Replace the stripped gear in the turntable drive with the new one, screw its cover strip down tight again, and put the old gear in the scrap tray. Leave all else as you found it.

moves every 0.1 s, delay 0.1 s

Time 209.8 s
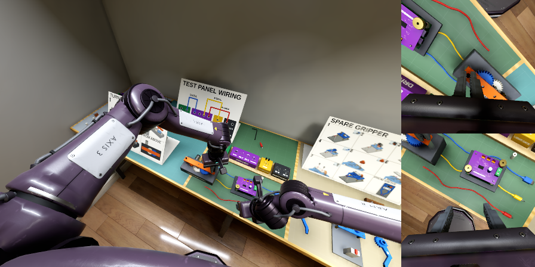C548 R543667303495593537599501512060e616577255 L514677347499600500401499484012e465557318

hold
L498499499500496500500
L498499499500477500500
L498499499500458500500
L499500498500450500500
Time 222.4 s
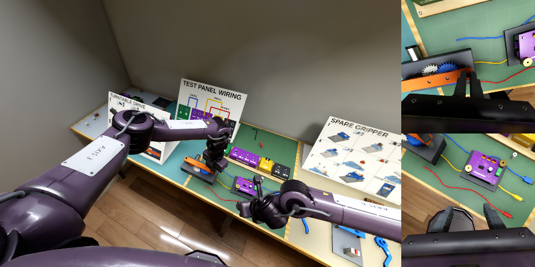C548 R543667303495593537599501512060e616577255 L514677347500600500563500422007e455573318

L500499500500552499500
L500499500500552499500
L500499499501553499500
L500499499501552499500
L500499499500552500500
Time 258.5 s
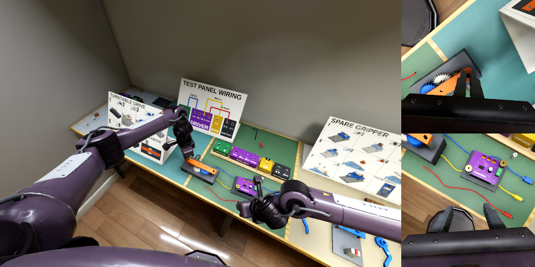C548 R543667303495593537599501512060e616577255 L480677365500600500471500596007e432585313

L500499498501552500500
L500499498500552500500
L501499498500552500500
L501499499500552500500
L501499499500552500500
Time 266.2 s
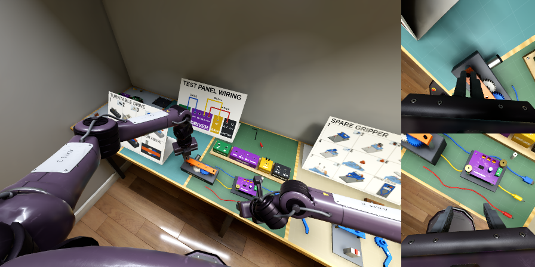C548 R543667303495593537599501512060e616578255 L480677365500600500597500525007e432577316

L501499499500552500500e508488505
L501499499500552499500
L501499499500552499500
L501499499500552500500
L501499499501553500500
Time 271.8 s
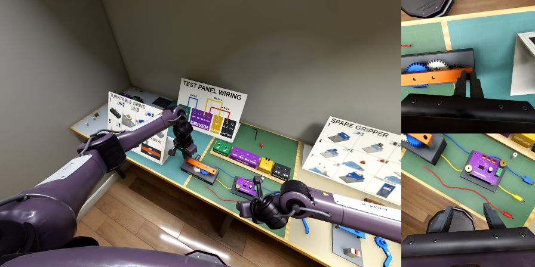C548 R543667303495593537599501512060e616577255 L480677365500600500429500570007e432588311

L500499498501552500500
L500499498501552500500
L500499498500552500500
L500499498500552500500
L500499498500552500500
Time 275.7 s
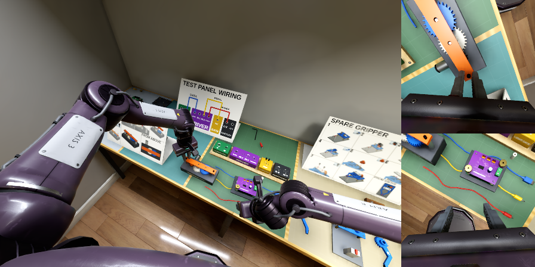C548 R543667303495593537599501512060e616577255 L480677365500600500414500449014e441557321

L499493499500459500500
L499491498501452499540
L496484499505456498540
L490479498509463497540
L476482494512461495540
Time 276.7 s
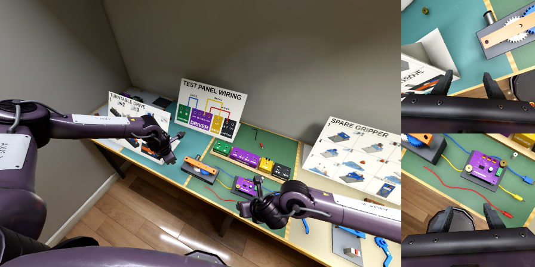C548 R543667303495593537599501512060e617578255 L459667361504594535558526423060e403560309

L489498497506483493500
L497500498
L501499499
L501499499500500500500
hold
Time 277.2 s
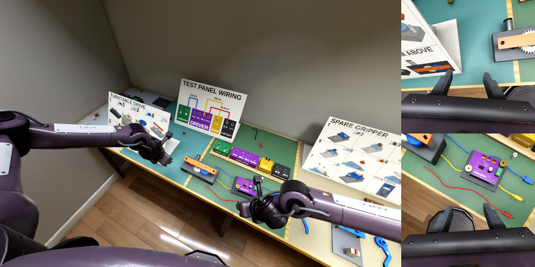C548 R543667303495593537599501512060e616578255 L454667360504591542575525439060e394561303

hold
hold
hold
hold
hold
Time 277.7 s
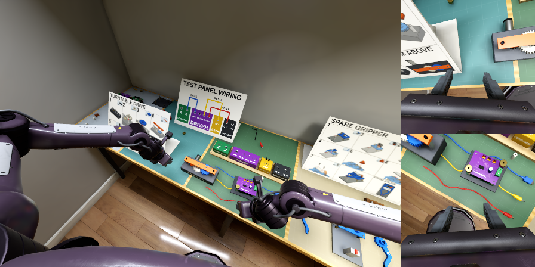C548 R543667303495593537599501512060e617578255 L455667360504591542576525439060e394561303

hold
hold
hold
hold
hold
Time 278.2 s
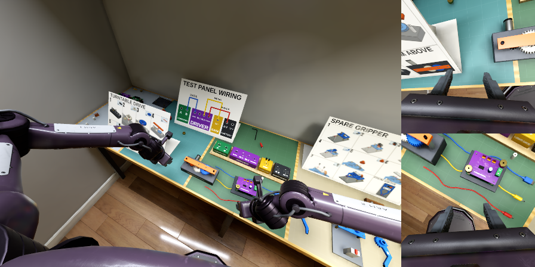C548 R543667303495593537599501512060e617578255 L455667360504591542576525439060e394561303

done
